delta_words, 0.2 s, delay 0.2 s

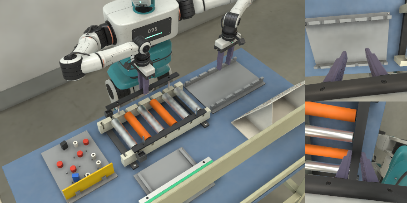R -66 1102 1089, 0 100 -1, -56 0 83, 24. L 326 1089 1239, 0 100 0, -79 0 -62, 52. Base. Camera 1248, -2 74 68, 100 2 0

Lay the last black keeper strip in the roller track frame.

R down 19 tipaway 0 close 9 L right 0 tipaway 0 close 1 B500500500
